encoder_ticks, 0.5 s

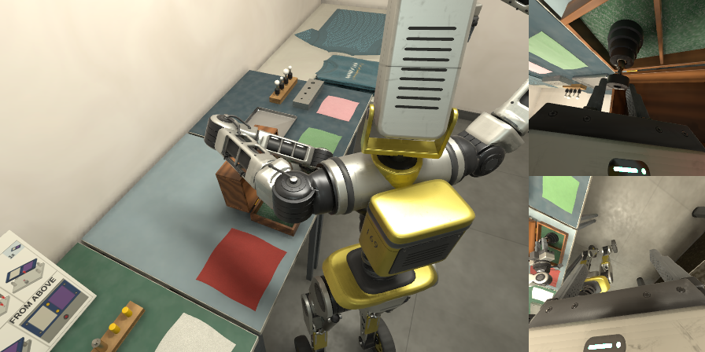R joints -9 136 36 92 -42 105 -152, 351 -306 468, 0 0 -100, -1 -100 0, 110. L joints 90 26 -117 136 -146 98 128, 381 108 117, 69 14 -71, -20 98 0, 35. Torso joints 469. Base. Camera -366 358 910, 67 -12 -73, -25 -97 -6
1943,3593,2462,3095,1568,3241,319,110,3077,2342,711,3591,386,3165,3505,35,469,0,0,2048

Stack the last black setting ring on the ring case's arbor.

1943,3593,2462,3095,1568,3241,319,110,3063,2340,699,3580,366,3159,3509,25,469,0,0,2048
